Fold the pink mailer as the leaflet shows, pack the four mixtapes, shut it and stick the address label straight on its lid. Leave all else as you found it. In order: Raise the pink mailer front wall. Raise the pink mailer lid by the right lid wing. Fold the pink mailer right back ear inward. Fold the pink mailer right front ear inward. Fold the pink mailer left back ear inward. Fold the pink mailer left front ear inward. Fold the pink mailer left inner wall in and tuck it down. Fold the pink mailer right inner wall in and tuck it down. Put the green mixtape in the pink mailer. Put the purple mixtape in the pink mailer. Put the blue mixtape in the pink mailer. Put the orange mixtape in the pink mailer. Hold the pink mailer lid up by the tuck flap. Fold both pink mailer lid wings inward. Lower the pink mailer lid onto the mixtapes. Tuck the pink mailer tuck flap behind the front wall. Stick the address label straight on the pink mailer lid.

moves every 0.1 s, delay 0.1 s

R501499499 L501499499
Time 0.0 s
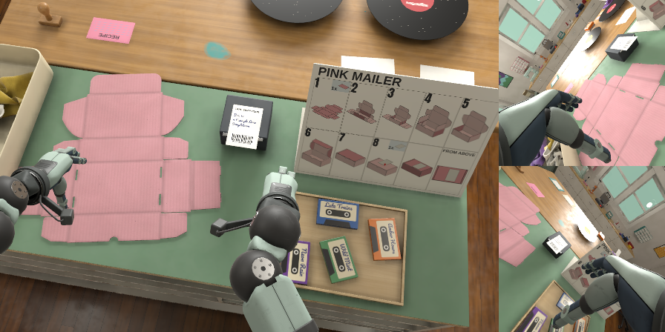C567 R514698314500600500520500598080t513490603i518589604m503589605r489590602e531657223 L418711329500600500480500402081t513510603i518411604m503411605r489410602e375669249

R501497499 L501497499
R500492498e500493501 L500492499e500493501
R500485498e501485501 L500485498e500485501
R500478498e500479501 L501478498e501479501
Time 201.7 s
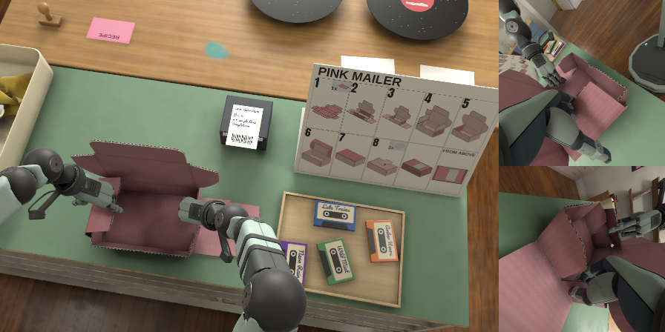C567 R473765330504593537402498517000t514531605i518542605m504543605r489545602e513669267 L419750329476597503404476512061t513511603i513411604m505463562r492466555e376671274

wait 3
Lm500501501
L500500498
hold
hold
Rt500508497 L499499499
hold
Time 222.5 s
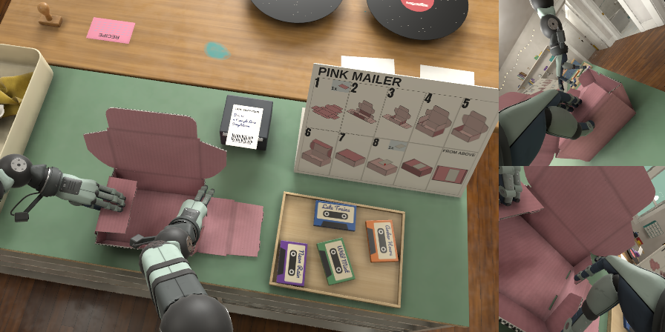C567 R472754321499600496526504597080t503477596i517558608m504625589r485619585e488653257 L419755331529596496405530514045t514469604i516412605m504409605r489410602e352693278

R500499499500500500500
hold
hold
R501501499
R501503499
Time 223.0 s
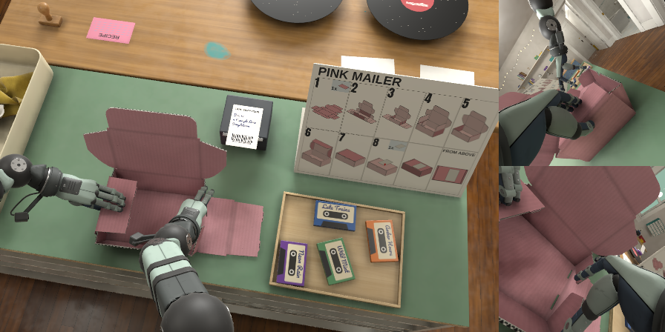C567 R471754321499600496526504597080t503477596i517558608m504625589r485619585e487653257 L419755331529596496405530514045t514469604i516412605m504409605r489410602e352693278

R501504498
R500504497
R500503496i500504500
R499502494
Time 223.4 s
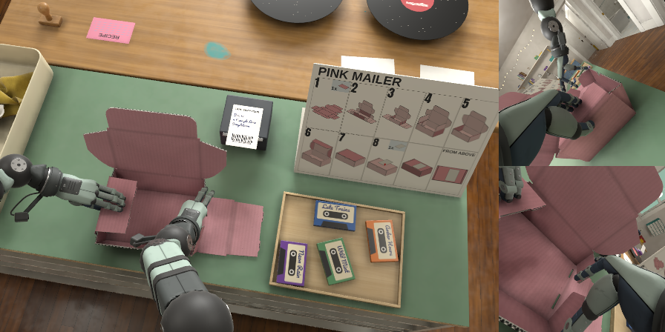C567 R471756321499600496526504597080t503477596i517558608m504626589r485619585e487654257 L419755331529596496405530514045t514469604i516412605m504409605r489410602e352693278

R499502493m499499501
R499501492m499498502
R499501493m499497503
R499502493500500500500m500496503
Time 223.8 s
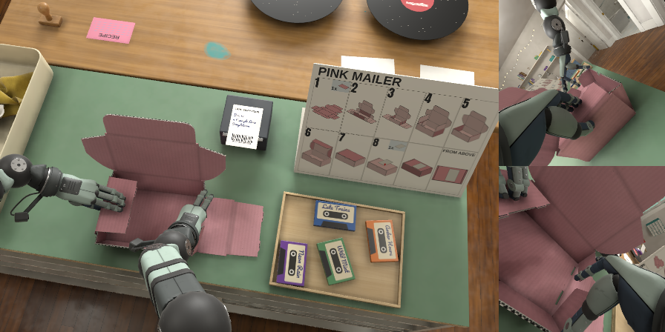C567 R471757318499600496526504597080t503476596i517558608m503627587r485619585e486653257 L419755331529596496405530514045t514469604i516412605m504409605r489410602e352693278

R499503493501500500500m501496504
R499503493m502495505
R500503494501500500500
R500503496m502495505
